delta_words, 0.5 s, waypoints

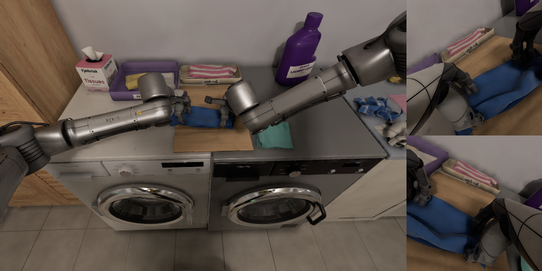R 74 525 543, -16 98 5, 18 -2 98, 47, tips 13 19 134, 24 82 136, 7 84 135, -11 78 131. L -70 525 557, 16 99 -1, -17 2 -99, 45, tips 14 -21 133, 25 -80 135, 7 -84 135, -11 -77 131. Base. Head 0 49. Camera 548, 0 75 66, 100 0 0

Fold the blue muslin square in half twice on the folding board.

R up 9 tipnear 1 close 1t499500500i500499500m500497500r500499500 L up 9 near 1 tipnear 1 open 1t500501501i500499500m500501500r500500500 B500500500
